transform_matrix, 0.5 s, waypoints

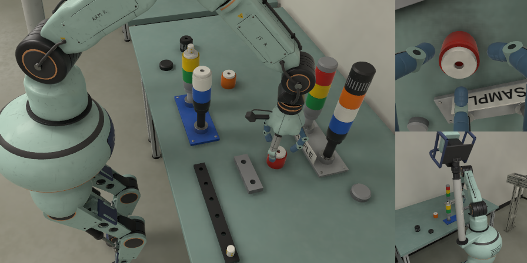R 508 -218 61, 0 0 -100, 70 71 0, 64, tips 0 -40 147, 35 20 146, -35 20 147. Base. Camera 132 -787 804, 17 66 -73, 97 -24 1
matrix: -0.711 0.703 -0.002 0.508 0.703 0.711 -0.003 -0.218 -0.001 -0.003 -1.000 0.061; gripper: 0.064; thumb: 0.000 -0.040 0.147; index: 0.035 0.020 0.146; middle: -0.035 0.020 0.147
base: 0.000 0.000 0.000

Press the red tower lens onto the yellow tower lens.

matrix: -0.711 0.703 0.000 0.509 0.703 0.711 -0.003 -0.217 -0.002 -0.002 -1.000 0.026; thumb: 0.000 -0.040 0.146; index: 0.035 0.020 0.147; middle: -0.035 0.021 0.147
